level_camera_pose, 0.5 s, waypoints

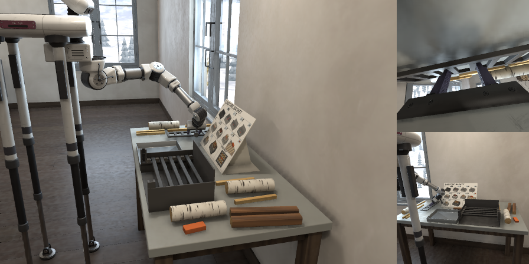R -16 633 1861, -16 72 68, -98 0 -22, 59. Base. Camera 1424, 1 32 95, 100 -2 0
R496658715484572568402500478059 B500500500

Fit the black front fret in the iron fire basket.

R482642694478584550409501458045 B499500500
